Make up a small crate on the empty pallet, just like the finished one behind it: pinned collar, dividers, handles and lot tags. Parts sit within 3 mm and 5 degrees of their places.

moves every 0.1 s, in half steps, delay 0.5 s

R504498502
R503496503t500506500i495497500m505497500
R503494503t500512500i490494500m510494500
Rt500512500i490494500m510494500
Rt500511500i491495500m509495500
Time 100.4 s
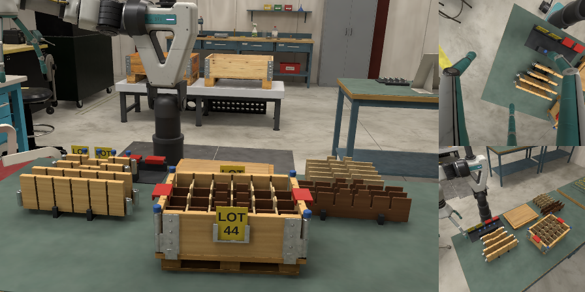C518 R360548532500600500597500477175t500404700i583548700m417548700e317492607

Rt500511500i490495500m510495500
Rt500511500i491495500m509495500
Rt500511500i491495500m509495500
Rt500511500i491494500m509494500
Rt500511500i491494500m509494500
Rt500511500i490494500m510494500
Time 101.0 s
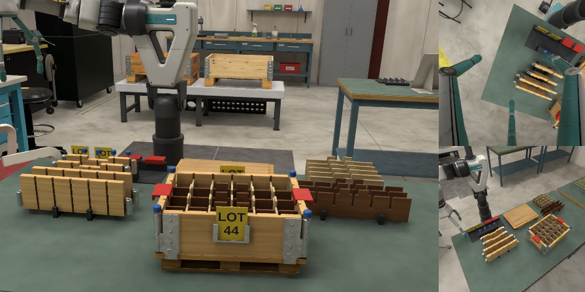C518 R360548532500600500597500477147t500421700i570540700m430540700e317492607

R504496502t500511500i490495500m510495500
R507494502t500511500i490495500m510495500
Rt500512500i490494500m510494500
Rt500512500i490494500m510494500
Rt500512500i490494500m510494500
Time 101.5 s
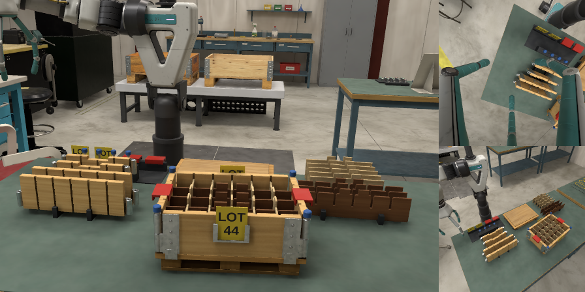C518 R360548532500600500597500477110t500440700i554531700m446531700e317492607

Rt500512500i489494500m511494500
Rt500512500i489494500m511494500
Rt500506500i489494500m511494500
Rt500506500i495497500m505497500 B500502500
Ri495497500m505497500 B499508501
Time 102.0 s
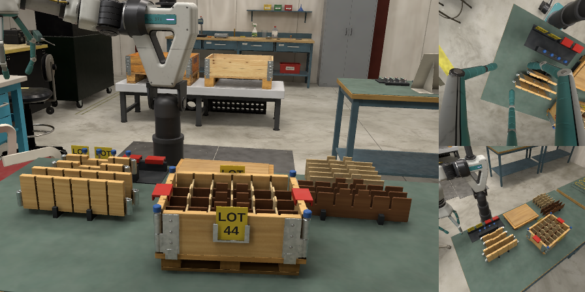C518 R360547532500600500597500477073t500459700i538522700m462522700e317492607

Rt500509498i492495498m508495498 B498518503
Rt500501500i498499500m502499500 B497529505
Rt500499500 B497540506
B496548507
B495554509
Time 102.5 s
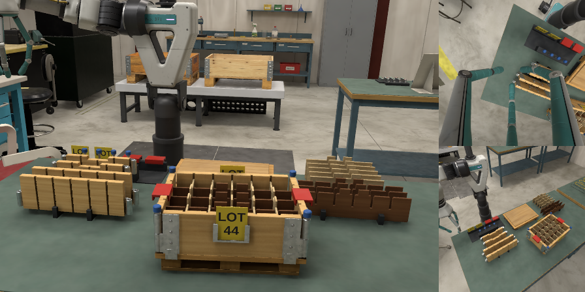C518 R360547532500600500597500477041t500474700i524514700m476514700e318492607

B494559510
B493564510
B493566511
B493567511
B493567511
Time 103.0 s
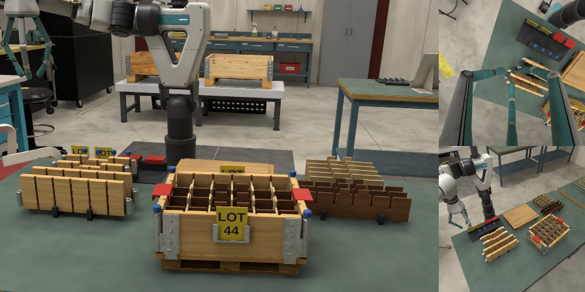C518 R382547527500600500598500479035t500476699i521512700m479512700e342491599

B493565510
B494562510
B494557509
B495550508
B496541507
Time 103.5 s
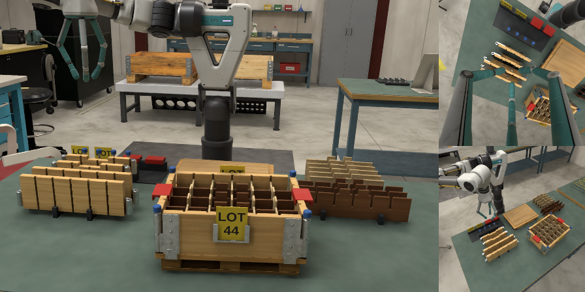C518 R423547520500600500599500483036t500476699i521512700m479512700e378492591

B497532505
B498523504
B499513502
hold
hold
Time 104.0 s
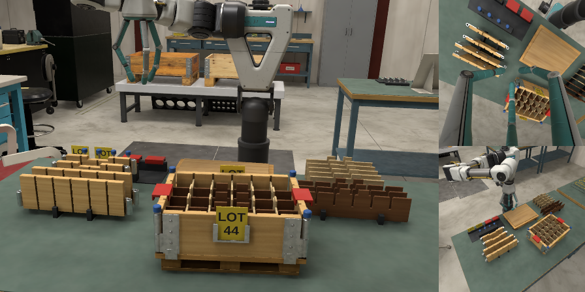C518 R458547515500600500599500486036t500476699i521512700m479512700e408492586

hold
hold
hold
hold
hold
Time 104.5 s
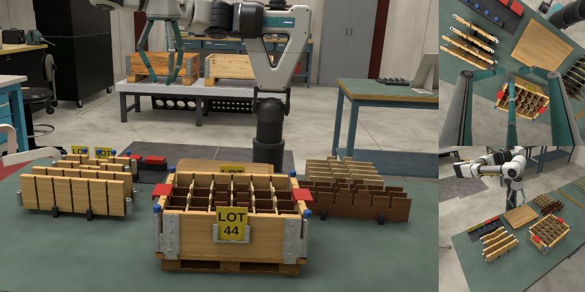C518 R467547514500600500599500487036t500476699i521512700m479512700e415493585

hold
hold
hold
R485512494500486500500
R466530484500470500500
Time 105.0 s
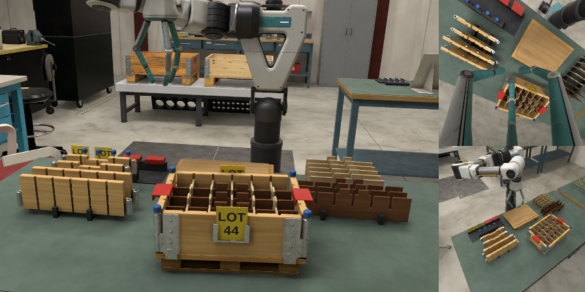C518 R466547514500600500599500487036t500476699i521512700m479512700e415492585

R436556471500446500500
R413574459500428500500
R396588452498416501500
R389594450498410501500
R388596448498408501500
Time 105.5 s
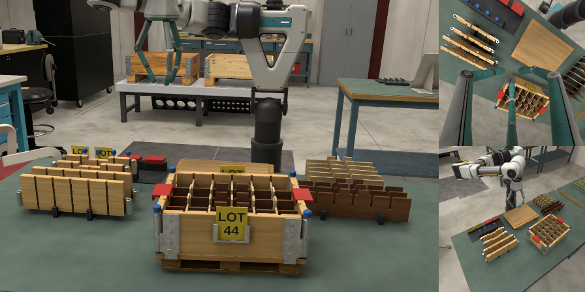C518 R465548514500600500600500491036t500476699i521512700m479512700e415493585

R388596448498406501500
R387596447498404501500e506532482
R388596448497404503500
R391592448497408503500
R397588453497414503500
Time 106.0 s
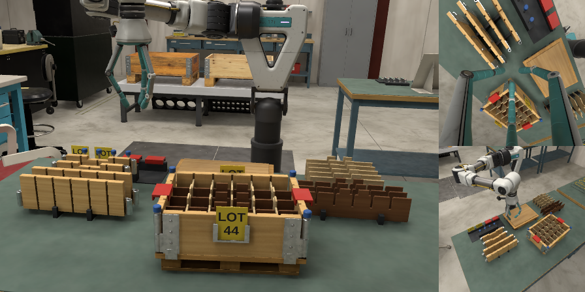C518 R445565504501600501590499544036t500476699i521512700m479512700e413502586

R417570460496430501500
R439552471496448501500
R467526483497468503500
hold
hold
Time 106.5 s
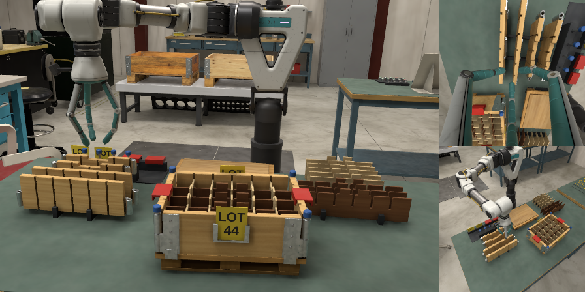C518 R421586493500600501542499591036t500476699i521512700m479512700e415509580

hold
hold
hold
hold
hold
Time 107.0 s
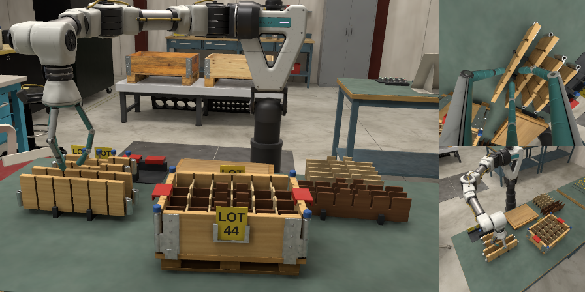C518 R410595487500600500513500599036t500476699i521512700m479512700e417512577

hold
R504496502
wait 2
R507512505
R508528506500500497500
R508544509
R508550509t500502500i498499500m502499500
R506546508t500504499i494496498m506496498
R507540505t500502500i498498500m502499500
R504524502t500506500i496498500m504498500
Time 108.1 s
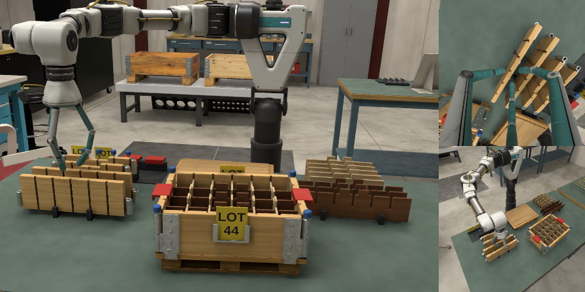C518 R411596487499600500513500599036t500476699i521512700m479512700e417513577

Rt500509501i497499501m503498501
Rt500504500i496498500
Rt500504500i496497500m504497500
Rt500508497i491494496m509494496
Rt500522492i477486489m524486489
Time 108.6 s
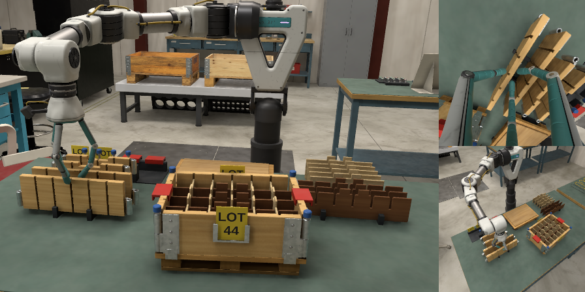C518 R412606489501600500513500599028t500479699i518510699m482510699e417517577

R503496503t500532486i466479481m534478481
Rt500530487i477480487m524480487
Rt500525489i483482490m516481490
R503492503t500523491i486482492m513482492
R503472503t500522491i488482492m512482492
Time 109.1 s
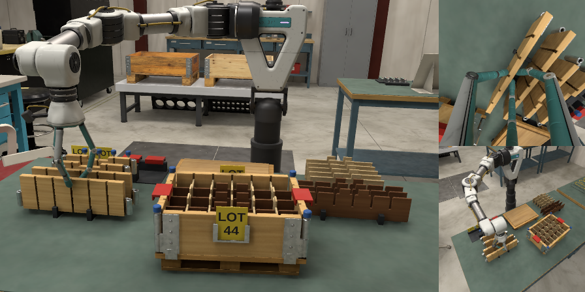C518 R412607488501600500513500599014t500486699i510508698m490508698e417517577

R503446503i489482493m511482493
R504406502i490482493m510482493
R505376503
R507366502500498500500i491483493m509482493
R512374505500490500500e501452502
R536398509500466500500t500525490i492482493m508481493e501456502
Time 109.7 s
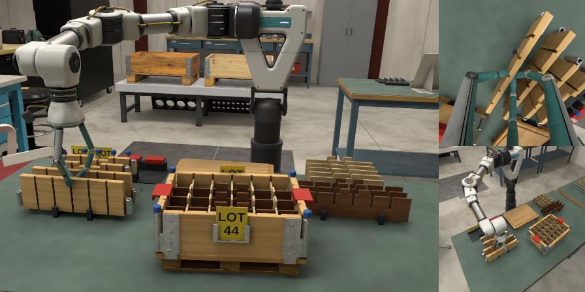C518 R412606488501600500513500599007t500486699i505506696m495506696e417516577

R564420514501438502500e499470508
R591440520501412502500e498480510
R603452523500398500500t500526490i492481494m509480493e498488504
R609458523500392500500e500488503
R610462525500390500500t500527489i493480493m508480493e502492499
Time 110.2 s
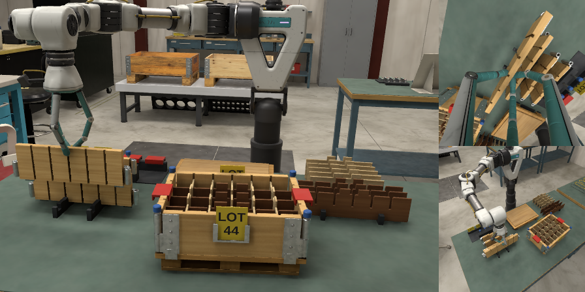C518 R413582489501600500510500600006t500485699i505506696m495505696e416506579

R612464523500388500500t500526490i495481494m506480494e505492493
R612464523502388499500t500525490i496481494m504481494e508492488
R612464523502388499500i497482495e510490487
R610464525500388497500m504482495e513486481
R610464525500388497500
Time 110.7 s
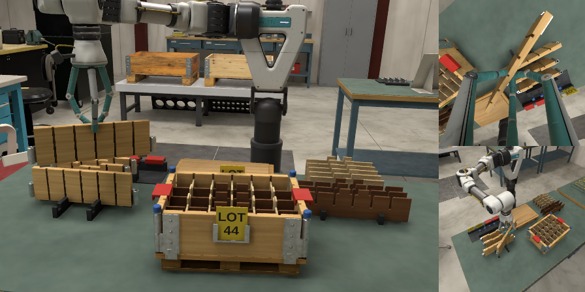C518 R431571492500600500446500584006t500485699i505505697m495505697e415503580

R610464525499390498500t500527489i496482494m505481494
R609464523499390498500
R609464523500390500500
R612464523500388500500
R612464523500388500500
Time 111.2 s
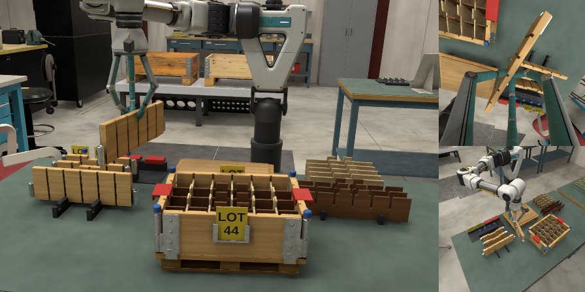C518 R454565497500600500402500518006t500484699i505504697m495504697e418500577

R610464525502388499500t500528489i495481494e531486463
R606468523502392499500e534482463
R596476521500404497500
R581492518499420498500
R556522513499446498500
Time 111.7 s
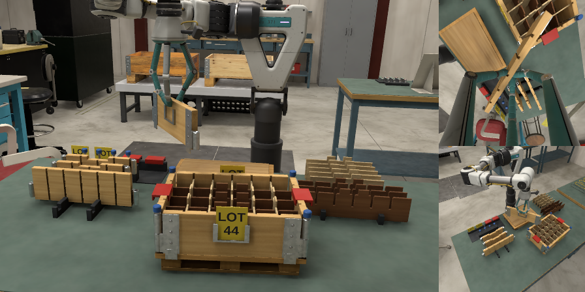C518 R477558501500600500420500441006t500484699i505504696m495504697e423497570

R532552510500468500500
R512580505
R504598505i496482495
R503606503
R503608503
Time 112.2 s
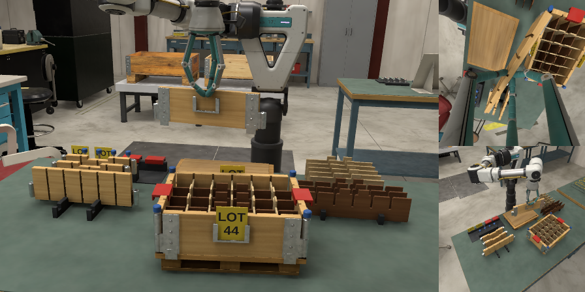C518 R497554505501600500478500403006t500484699i505504697m495504697e430495562

R503608503e493548501
R503604503e494544502
R503592503t500527489m504482495e496536501
R503574503
R503544503
